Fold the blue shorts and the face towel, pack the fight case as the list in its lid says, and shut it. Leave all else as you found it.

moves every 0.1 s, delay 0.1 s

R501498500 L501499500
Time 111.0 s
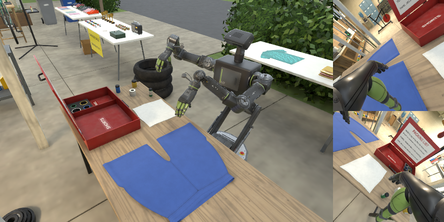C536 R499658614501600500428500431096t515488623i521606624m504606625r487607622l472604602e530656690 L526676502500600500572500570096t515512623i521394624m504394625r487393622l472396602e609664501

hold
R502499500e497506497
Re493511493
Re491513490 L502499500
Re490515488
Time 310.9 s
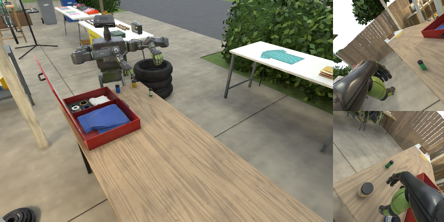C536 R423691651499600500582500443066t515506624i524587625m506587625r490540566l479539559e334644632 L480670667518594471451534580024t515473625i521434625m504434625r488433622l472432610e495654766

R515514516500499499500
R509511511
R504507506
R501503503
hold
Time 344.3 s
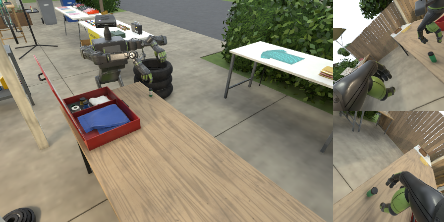C536 R463686616500600500582500442052t515514625i524580626m507580625r490540566l478539559e367647640 L487670682521594473442534574024t515473625i521434625m504434625r488433622l472432610e490654782

R512515504
R509516503
R505513502
R502509502500499499500
R500504500
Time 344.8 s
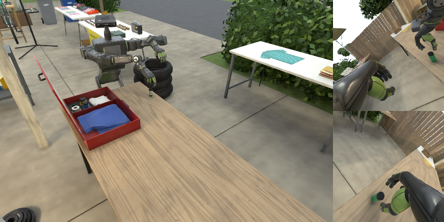C536 R468694618500600500583500444052t515514625i524580626m507580625r490540566l478539559e372651644 L487670682521594473442534574024t515473625i521434625m504434625r488433622l472432610e490654782

R499500500
hold
hold
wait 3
R497499500
hold
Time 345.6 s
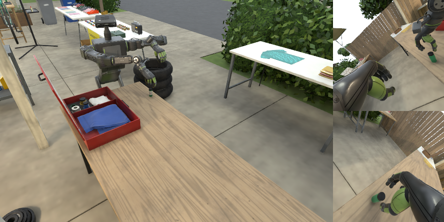C536 R468694618500600500583500444052t515514625i524580626m507580625r490540566l478539559e372652644 L487670682521594473442534574024t515473625i521434625m504434625r488433622l472432610e490654782

R498499500
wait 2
Rt500501500i500499500m500499500
R499500501e503496502
R499502501e503497502
R498503500e500502500
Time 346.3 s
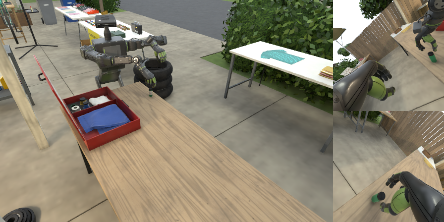C536 R468695618500600500583500444050t515514624i524580626m507579625r490540566l478539559e372651644 L487670682521594473442534574024t515473625i521434625m504434625r488433622l472432610e490654781

R498504501500500500500
R498505500
R498506501
R499504500
R499504500t500502500i500498500m500499500
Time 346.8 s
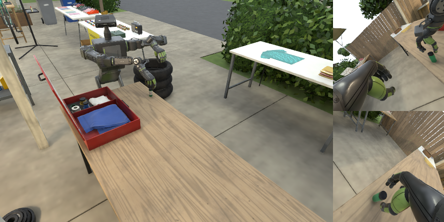C536 R468698618500600500583500444050t515515625i524580626m507579625r490540566l478539559e372653643 L487670682521594473442534574024t515473625i521434625m504434625r488433622l472432610e490654782

R498505501t500507499i499496499m500496499r500500499l500500499
R498505501t500502500i500498500m500499500r500500501l501500500
R498505500t500502500i500497500m500498500
R499504500t500503500i500497500m500498500r499500500
R499504501t500501500i500499500m500498500r499500500
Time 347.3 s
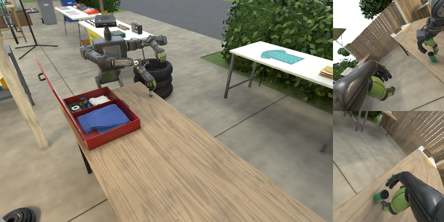C536 R468701618500600500583500444044t515518624i524576626m507577625r490540566l479539559e371655643 L487670682521594473442534574024t515473625i521434625m504434625r488433622l472432610e490654782

R499504501
R498503501t500498500i500501500
R498501500
Rr501500500
R499499501
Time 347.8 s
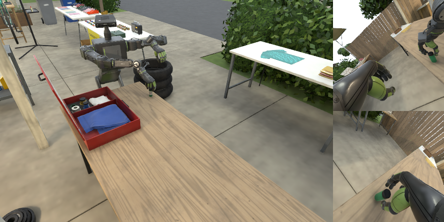C536 R468703618500600500583500444042t515518624i524575626m507575625r490540566l479539559e371656643 L487670682521594473442534574024t515473625i521434625m504434625r488433622l472432610e490654782

hold
hold
Rt500505500i500495500m500495500
hold
Ri500494500m500495500
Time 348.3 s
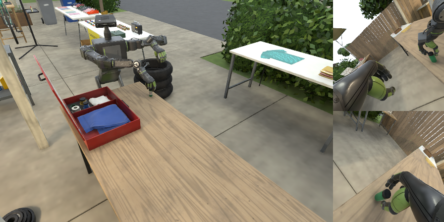C536 R468703618500600500583500444036t515521624i524572626m507572625r491540566l479539559e371656643 L487670682521594473442534574024t515473625i521434625m504434625r488433622l472432610e490654782

Rt500504500i500494500m500495500
Rt500504500i500494500m500495500
Ri500494500m500495500
Rt500504500i500494500m500495500
Rt500504500i500494500m500495500
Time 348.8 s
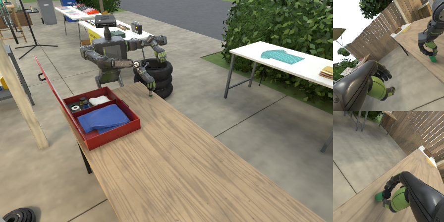C536 R468703618500600500583500444024t515526624i524564626m507565625r491540566l479539559e371656643 L487670682521594473442534574024t515473625i521434625m504434625r488433622l472432610e490654782

Rt500499500i500499500m500495500
Rt500504499i499497499m500499499
Rt501511497i499495498m499497498r499501498l500500498
Rt501514497r500500497
Rt501512497l501500497
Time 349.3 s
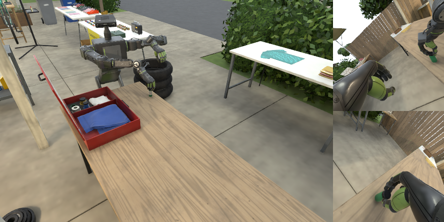C536 R468703618500600500583500444021t515526624i524562626m506563625r490540565l479539558e371656643 L487670682521594473442534574024t515473625i521434625m504434625r488433622l472432610e490654782

Ri499494498m500496498r500500497
Ri499493498m500495498r500500497l501501497
hold
Rr500500497l500500498
R498497500t502511498i499493498r500500497l500500498
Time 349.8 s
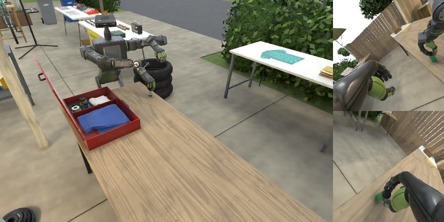C536 R468703618500600500583500444021t515527624i524562626m506563625r491540561l479540554e371656643 L487670682521594473442534574024t515473625i521434625m504434625r488433622l472432610e490654782

R498492500t502512497l500500498
R498485501r500501497
R497478501i498492498m500495498l500501499
R494473500499501500500t501513497l500501499
R489470498r499501499
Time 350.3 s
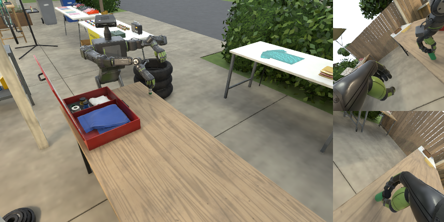C536 R467695618500600500583500444020t515527624i524562626m506563625r491541557l479541552e370652642 L487670682521594473442534574024t515473625i521434625m504434625r488433622l472432610e490654782

R483469496500502500500
R475470492501503500500m500494498r499501499l500501499e480480488
R469472490500504500500t502514496r500502499e474482485
R464475489500504500500i499491497e470487483
R463479489500503500500e469490484
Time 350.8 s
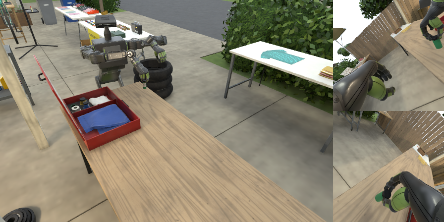C536 R454680613500600499579499439020t515528624i524562626m506563625r490543556l478542551e358643635 L487670682521594473442534574024t515473625i521434625m504434625r488433622l472432610e490654782

R463485488500503501500e469494486
R464489489501503501500e471496488
R465491489501503500500e470495490
R464492489500503500500
R463493489500504500500
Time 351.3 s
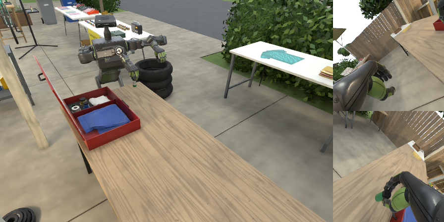C536 R434675607500600499576500435020t515527624i524562626m506563625r490543556l478542551e340640628 L487670682521594473442534574024t515473625i521434625m504434625r488433622l472432610e490654782

R463494489500504500500
R462495488500504500500
R462495488501503500500
R461496488501503501500
R462497489500504501500e468499499
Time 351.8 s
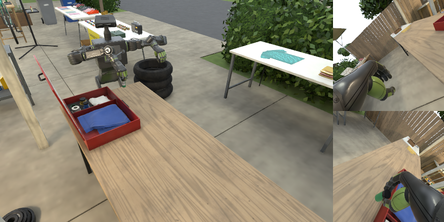C536 R414672600500600500571500429020t515527624i524562626m506563625r490543556l478542551e322641625 L487670682521594473442534574024t515473625i521434625m504434625r488433622l472432610e490654782

R462497488500504500500e469500500
R462497488500504500500e467500502
R462499488500503500500
R462498489500503500500
R462499488501504500500
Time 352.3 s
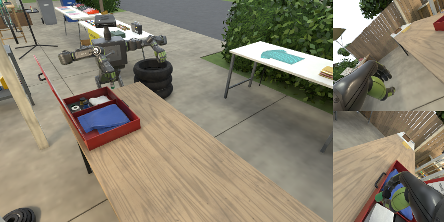C536 R394672594500600499566499425020t515527624i524562626m506563625r490543556l478542551e305642626 L487670682521594473442534574024t515473625i521434625m504434625r488433622l472432610e490654782

R462499488500504500500
R462499488500504501500
R462499488500504501500
R463500488500503500500
R463500488500503500500
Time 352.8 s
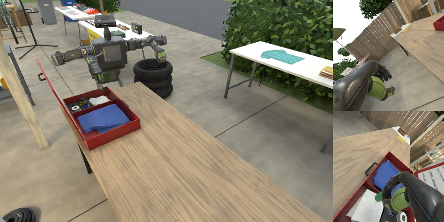C536 R374672587500600500560500420020t515527624i524562626m506563625r490543556l478542551e290645630 L487670682521594473442534574024t515473625i521434625m504434625r488433622l472432610e490654782

R462500488500504500500e475502511
R463500488500504500500t503514496e476500512
R463500488500504500500
R464500488500504500500
R464501488500504500500
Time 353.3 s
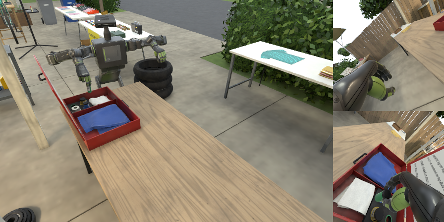C536 R354673580500600500554500416020t515527624i524562626m506563625r490543556l478542551e277647636 L487670682521594473442534574024t515473625i521434625m504434625r488433622l472432610e490654782

R464502487500503500500
R463503487500503501500
R462506486500503501500
R462510486500503500500
R464514486500503500500
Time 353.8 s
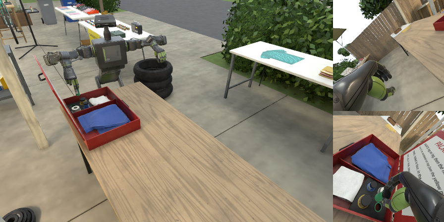C536 R334676572499600500549500413020t515527624i524562626m506563625r490543556l478542551e269650642 L487670682521594473442534574024t515473625i521434625m504434625r488433622l472432610e490654782

R474517490500503500500
R483521494
R491524497
R496524498
R499519500
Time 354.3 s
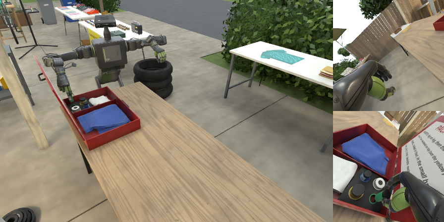C536 R326688568500600500547500412020t515527624i524562626m506563625r490543556l478542551e265654645 L487670682521594473442534574024t515473625i521434625m504434625r488433622l472432610e490654782

R500512501
R500505501
hold
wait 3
R501499500
R502499500
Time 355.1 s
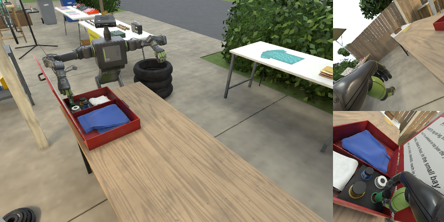C536 R326691568499600500547500412020t515527624i524562626m506563625r490543556l478542551e264655645 L487670682521594473442534574024t515473625i521434625m504434625r488433622l472432610e490654782

hold
R501499501
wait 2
R500500501
R501502501
R501504501
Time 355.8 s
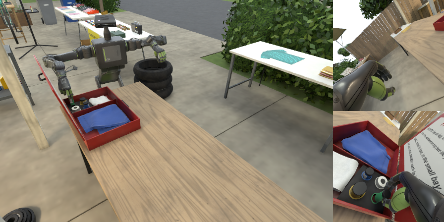C536 R326692568499600500547500412020t515527624i524562626m506563625r490543556l478542551e264655645 L487670682521594473442534574024t515473625i521434625m504434625r488433622l472432610e490654782

R501504501
R501504500
R500504500
R500505501
R500505501
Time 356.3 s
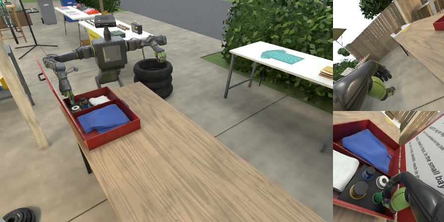C536 R327695568499600500547500412020t515527624i524562626m506563625r490543556l478542551e264656645 L487670682521594473442534574024t515473625i521434625m504434625r488433622l472432610e490654782

R500504501
R500504500
R500505500e500498501
R500505500e500498501
R500504501e500500501
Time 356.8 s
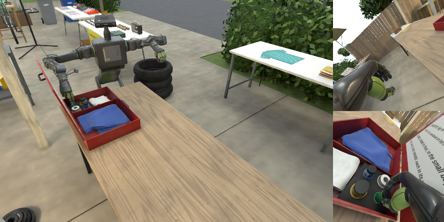C536 R327698568499600500547500412020t515527624i524562626m506563625r490543556l478542551e264656645 L487670682521594473442534574024t515473625i521434625m504434625r488433622l472432610e490653782

R500505501t501514497i498490497m500495499e500502501
R500504500e499501501
R500504500e499501501
R500505501e499501500
R500505501e499501500
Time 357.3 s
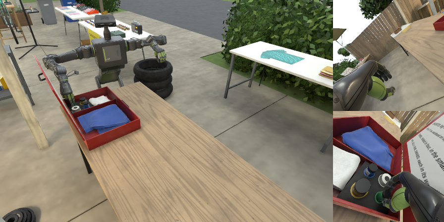C536 R327701568500600500547500412020t515527624i524562626m506563626r490543556l478542551e264656646 L487670682521594473442534574024t515473625i521434625m504434625r488433622l472432610e490653782

R500504501e499501500
Re499501501
R500499500
R500499500
hold
